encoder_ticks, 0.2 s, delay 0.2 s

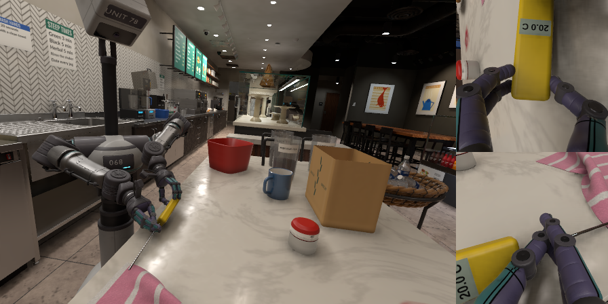R joints 106 5 53 54 37 18 3, 593 -12 901, 90 32 -29, 34 -94 0, 0, tips 0 15 94, 8 12 104, -8 4 99. L joints 127 7 47 81 71 46 -72, 516 52 912, 83 3 -56, -52 -31 -80, 26, tips 0 18 95, 8 -19 96, -8 -19 96. Torso joints 169. Camera 1007 -164 1176, -76 61 -22, 61 79 8
3251,2107,2656,2662,2470,2250,2080,0,0,15,94,8,12,104,-8,4,99,3489,2127,2579,2972,2859,2568,1227,26,0,18,95,8,-19,96,-8,-19,96,169

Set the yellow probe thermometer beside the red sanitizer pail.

3302,2092,2602,2655,2576,2222,2044,0,0,21,90,8,11,103,-8,5,98,3509,2144,2578,3002,2856,2571,1233,11,0,-9,81,8,8,84,-8,5,86,169
